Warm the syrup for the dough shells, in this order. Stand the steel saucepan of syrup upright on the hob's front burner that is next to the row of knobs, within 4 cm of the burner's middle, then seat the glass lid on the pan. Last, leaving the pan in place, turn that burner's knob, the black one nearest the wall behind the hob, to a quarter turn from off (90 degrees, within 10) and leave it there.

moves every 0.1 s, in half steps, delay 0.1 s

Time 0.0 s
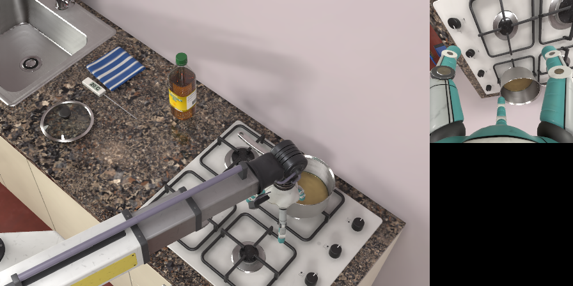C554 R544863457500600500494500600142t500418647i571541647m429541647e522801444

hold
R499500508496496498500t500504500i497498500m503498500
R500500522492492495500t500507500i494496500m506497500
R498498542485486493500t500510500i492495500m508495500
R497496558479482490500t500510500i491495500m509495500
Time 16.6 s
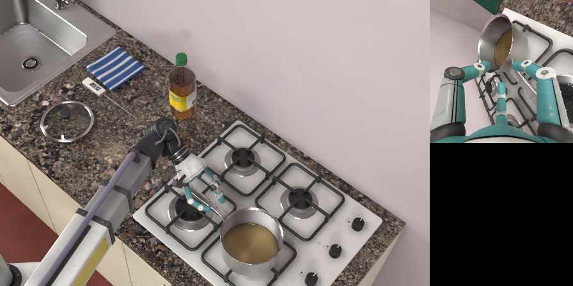C554 R503874473562556445458583537046t500469646i527515647m473516646e453840485

R500474498e502470496
Re502490500
hold
hold
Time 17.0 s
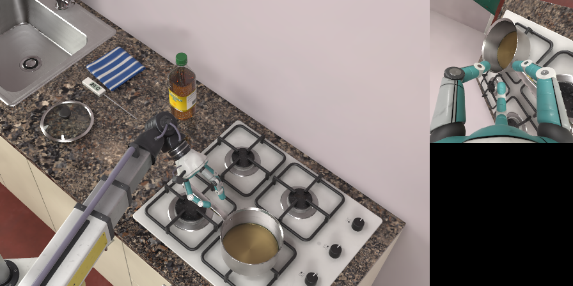C554 R503871473562557446457582538046t500469646i527515647m473516646e454836484

R500500500
Rt500499500i501500500m499500500
R489502509504498498500t500496500i504502500m496502500
R472506521510494497500t500495500
R448510539517490494500i504502500
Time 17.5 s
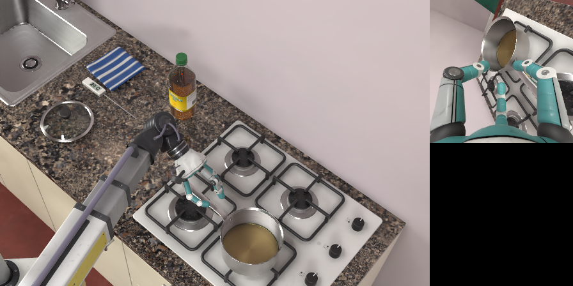C554 R501872475563558449457581540052t500466646i529517647m471517647e451836484

R428512555525488492500m498501500
R416512564529486491500i501501500
R411510566531484491500
R413508566531484491500
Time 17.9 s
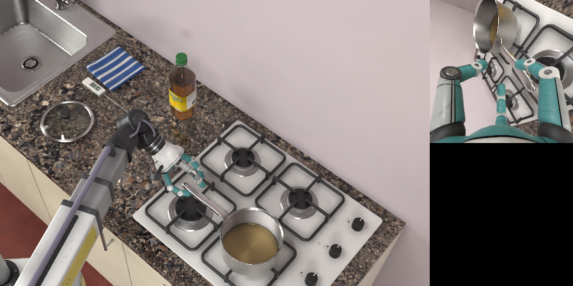C554 R484874489571562467458575551056t500464646i531518647m469518647e432836485

R413504566533484491500
R413506568533484495500
R413508566530486499500
R415512566530486503500
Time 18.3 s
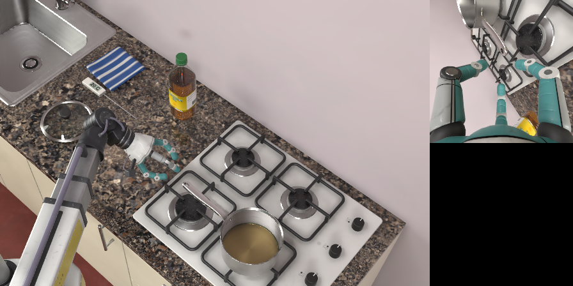C554 R466875503576564490455564562056t500464646i531518647m469518647e415836485

R417514566529486507500
R417516566527488511500
R417516566527488515500
R415514568527488517500
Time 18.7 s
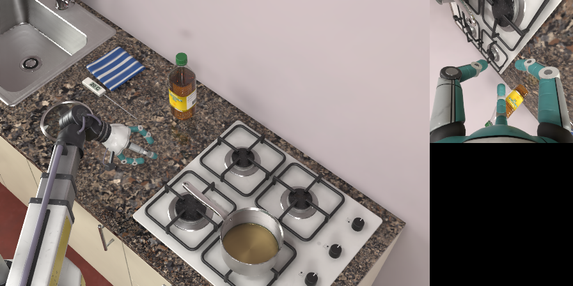C554 R448879518572569510445547569056t500464646i531518647m469518647e402836487

R415512566527488517500
R417514566522488518500
R417520566516490520500
R419526569508494523500
